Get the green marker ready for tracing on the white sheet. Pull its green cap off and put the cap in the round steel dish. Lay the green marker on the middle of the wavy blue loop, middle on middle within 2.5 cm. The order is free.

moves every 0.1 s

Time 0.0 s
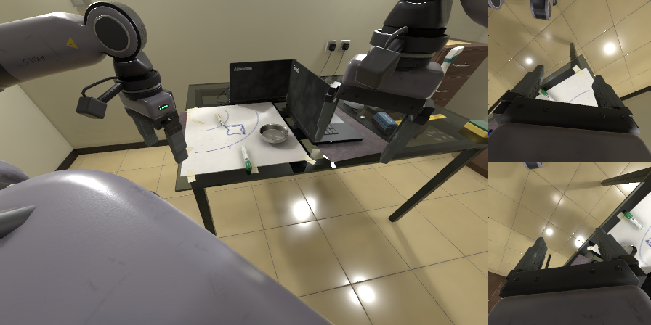C543 R546551311500600501417500556094e586518255 L455568327499600500417499556094e388526306

hold
hold
L500502502500498499500
L500504505500495498500
L500507508500492498500
L500510511500490497500e499514502
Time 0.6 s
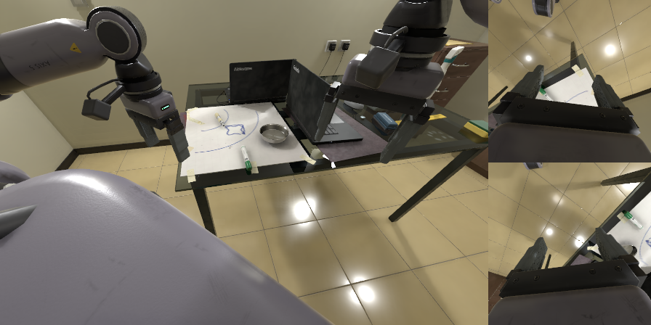C543 R546551311500600501417500556094e586518255 L455570329501600500414501550094e387529307

L502513514500488496500e499519503
L504516515499486496500e502525507
L506520516498485496500e506529510
Re500500500 L510522517499484497500e508531511
L515524517499484497500e513531514
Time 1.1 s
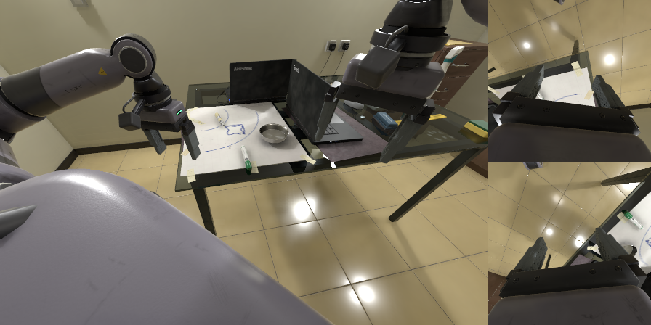C543 R546551311500600501417500556094e586518255 L457579337508600499404508526094e389543310

L522525517499485498500e517530517
L526527515499486499500e523529519
L531524514501487500500e526525520
L534522512503489502500e530521521
L537519511504490503500e535516522
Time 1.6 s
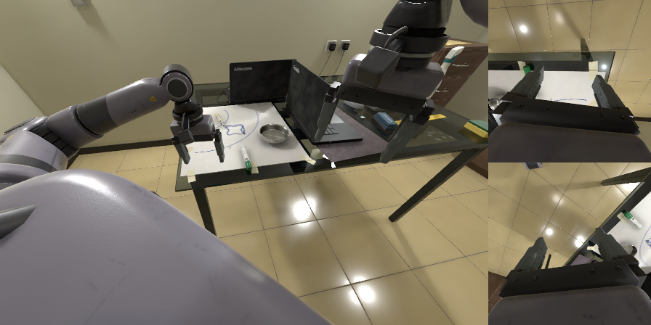C543 R546551311500600501417500556094e586518255 L472592345508600502400508501094e402557321

L539516510506491503500e536511521
L538512510508493503500e538504520
L536508509509494504500e537500518
L534504508510495504500e536497516
L531502507511496503500e533494513
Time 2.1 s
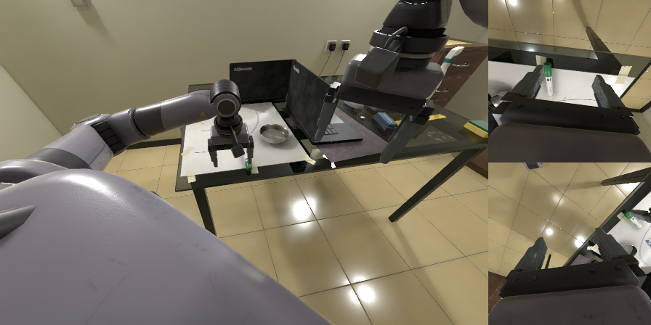C543 R546551311500600501417500556094e586518255 L492598350500599517401502489094e422560331

L527500507511497503500e528491511
L522497506511497502500e523492508
L517496505509498502500e519493506
L513497504507499501500e514494504
L508498503505499500500e509496502
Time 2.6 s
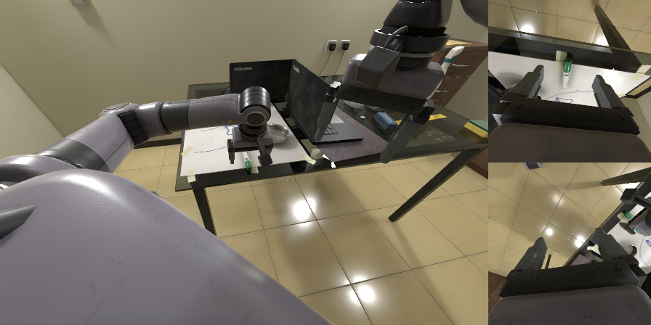C543 R546551311500600500417500556094e586518255 L503597354494594534401500485094e434556336

L504499501e504498501
hold
hold
hold
hold
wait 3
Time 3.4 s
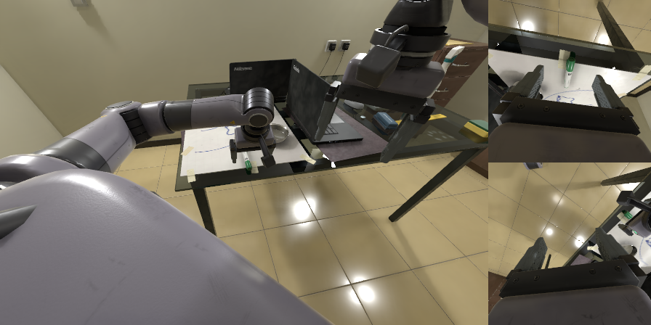C543 R546550311500600501417500556094e586518255 L504597354495593536401500484094e435555336

L499509503500499500460
L498518506500498500460
L498527509500498500460
L498529510500498500500
L498526508500498500500
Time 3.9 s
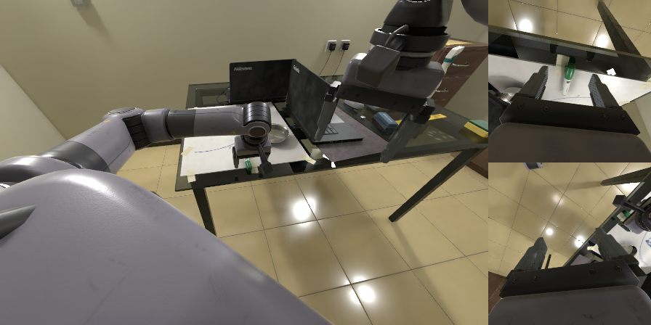C543 R546550311500600501417500556094e586518255 L503607357493593535402500481063e435559335

L499518505500499500486
L500509503500499500500
hold
hold
hold
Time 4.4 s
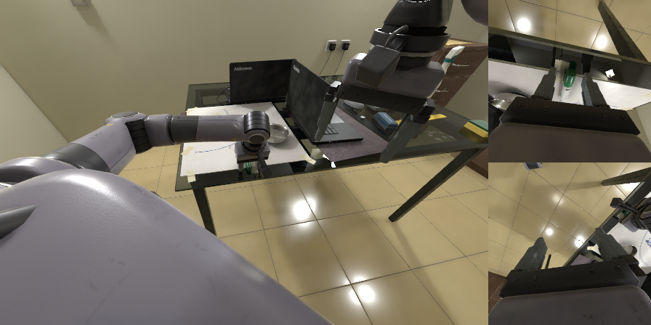C543 R546550311500600501417500556094e586518255 L503612359493593535402500480049e435560335

L500500500500500500460
L500500500500500500460
L500500500500500500480
hold
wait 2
R500503503503501502460 L500493500
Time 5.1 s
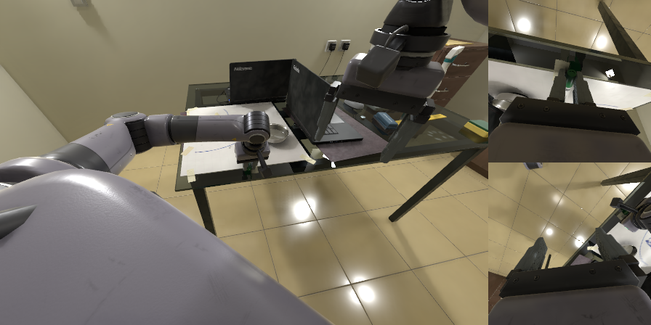C543 R546550311500600501417500556094e586518255 L503612359493593535402500480019e435560335

R499507507505502504500e509501495 L500485500500501500500
R499511511508504507500 L501475500500504500500
R498513514512505509500 L502471500500507500500
R498516516514506510500 L504477500500511500500
R498516517514506511500 L506485501500514500500
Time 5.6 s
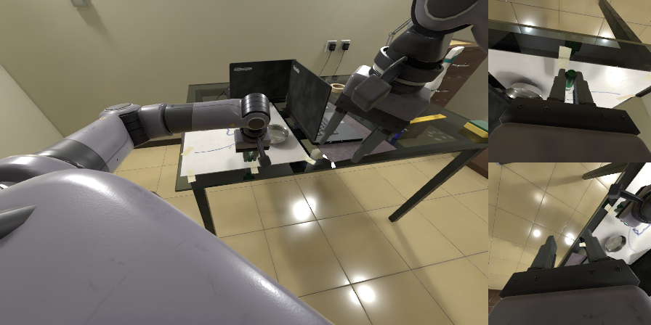C543 R545557317488598518423479560054e593523252 L503601359496593536401500490019e434556336

R498516518514506511500 L506492501500515500500
R498516518514506511500 L506494501500515500500
R498516517514506511500 L506495501501516500500
R498515517514506511500 L506495501501516500500
R499515517514506511500 L506495501500516500500
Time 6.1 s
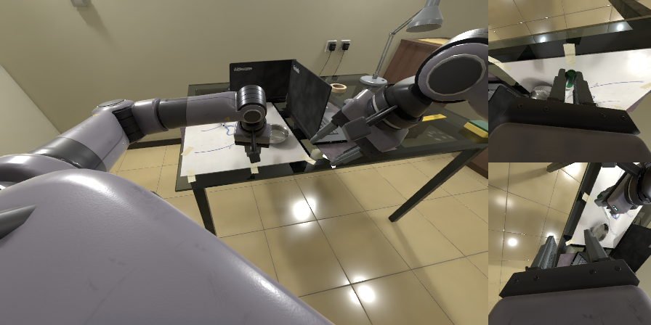C543 R544565327473585544437449559054e602535247 L507597359506593536402500519019e432554336

R499515517514505511500 L506495501500515500500
R499514517515505511500 L506495501500515500500
R499514517515506511500 L506494500500515500500
R499514516514506511500 L506494500500515500500
R500514516514506511500 L506495500500515499500
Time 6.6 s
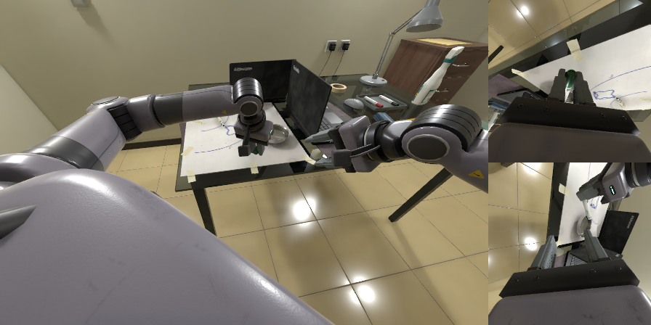C543 R544573336463564568456424548054e607549242 L510594360516593532411500545019e430552335

R500514516514506511500 L505495500500516500500
R500514516514506511500 L505495501500516500500
R500513516514506511500 L506495500500515500500
R500513516515506511500 L506495500500515500500
R499513518515506511500 L506495500501516500500
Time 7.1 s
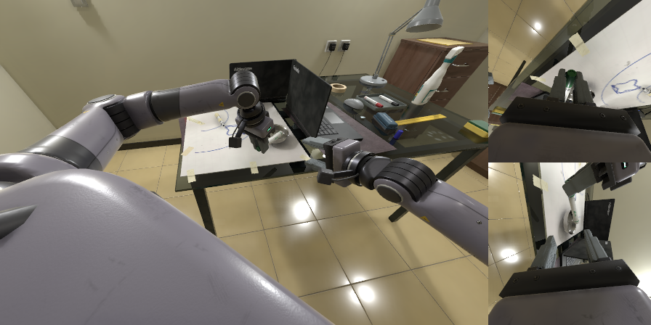C543 R544580345461536585477407529054e604568238 L513592360524594526428500569019e429551335

R498513522514506511500 L506495500501515499500
R493513531511505509500 L504495500500514500500
R490512538508504506500 L504495500500513500500
R489508535505503503500e465510521 L504496500500510500500
R492505525e476502517 L503498500500507500500
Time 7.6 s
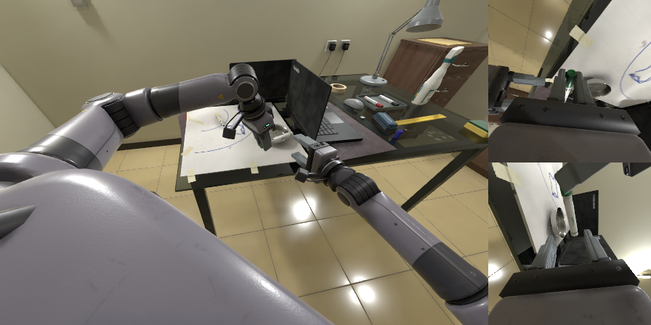C543 R540587361464515592493401513054e588582243 L516589360530593519447500585019e429550335

R496502513e488498510
hold
R500500501500500500500
hold
R500500500
